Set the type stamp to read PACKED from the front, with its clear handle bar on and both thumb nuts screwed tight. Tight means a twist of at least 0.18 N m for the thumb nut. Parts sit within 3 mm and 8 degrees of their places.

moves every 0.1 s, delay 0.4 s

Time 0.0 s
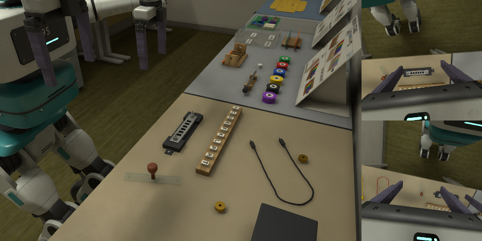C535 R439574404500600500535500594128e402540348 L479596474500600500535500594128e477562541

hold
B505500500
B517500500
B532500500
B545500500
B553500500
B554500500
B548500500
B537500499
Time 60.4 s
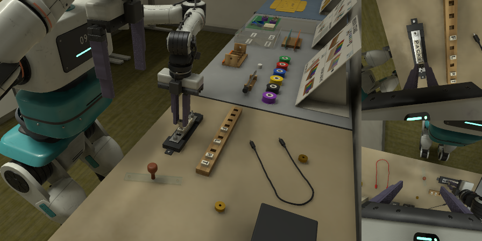C535 R472574392500600500535500594128e435540336 L501637441501600501591500459022e513570515

hold
hold
hold
L500501500
L500502499
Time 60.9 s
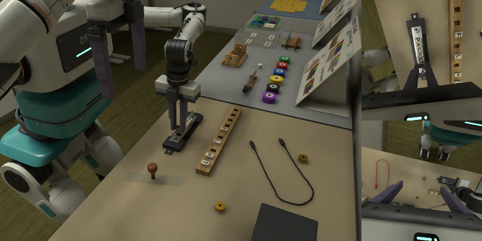C535 R472574392500600500535500594128e435540336 L500642441500600500591500459022e513573514

L500503499
L500503500
L500503500
L500503500
L500503500
L500503500
L500503500
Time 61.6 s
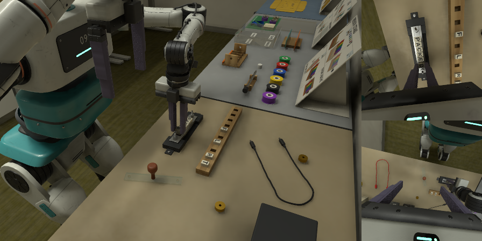C535 R472574392500600500535500594128e435540336 L500643440500600500591500459022e513573513

L500503500
L500503500
L501503500
L501503500
L500503500
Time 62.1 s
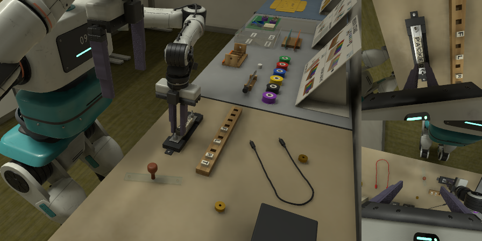C535 R472574392500600500535500594128e435540336 L500645440500600500591500459022e513574513

L500503500
L500503500
L500502500
hold
hold
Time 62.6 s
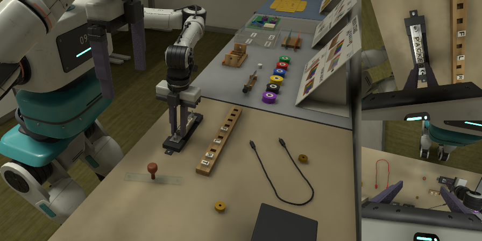C535 R472574392500600500535500594128e435540336 L500646440500600500591500459022e513575513

L500500500
hold
hold
hold
L500500500500500500523
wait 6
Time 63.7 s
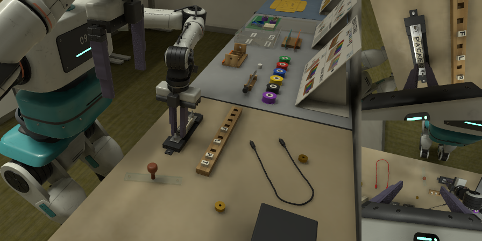C535 R472574392500600500535500594128e435540336 L500647440500600500591500459030e513575513

hold
R500501500 L500499500
R500503500e496496499 L500496500
R500505500500502500500 L500491500
R501506501500504500500e494495499 L500485500
R502509501500506500500e492493499 L500480500
R503511501500509500460e491491499 L501476501
R503513501500512500460e491491499 L505472504
